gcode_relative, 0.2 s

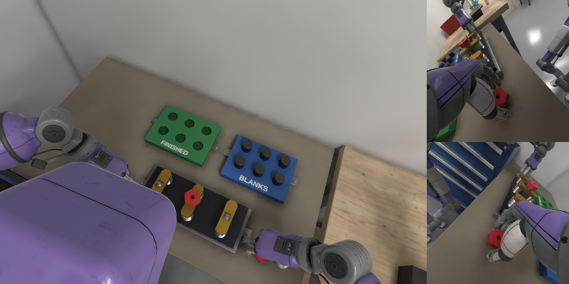R 389 -214 24, 0 0 -100, -2 100 0, 54, tips 15 12 125, 24 81 125, 6 82 126, -10 40 65. L 388 216 25, 0 1 -100, -1 100 1, 54, tips 15 -12 124, 24 -81 125, 6 -81 126, -10 -40 66. Camera 262 -84 709, 46 15 -87, 42 -91 7

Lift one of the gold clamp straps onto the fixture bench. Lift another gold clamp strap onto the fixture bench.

T1 G91 G1 X-1.0 Y0.6 Z24.7 A0.1 B0.0 C0.1 S51.9
T1 M100 (thumb) 0.4 2.9 0.0
T1 M100 (index) 0.0 -2.1 0.0
T1 M100 (middle) 0.0 -2.5 0.0
T2 G91 G1 X0.7 Y0.1 Z23.6 A0.0 B0.0 C0.3 S51.8
T2 M100 (thumb) 0.0 -2.5 0.0
T2 M100 (index) -0.5 2.0 -0.3
T2 M100 (middle) 0.0 2.5 0.0
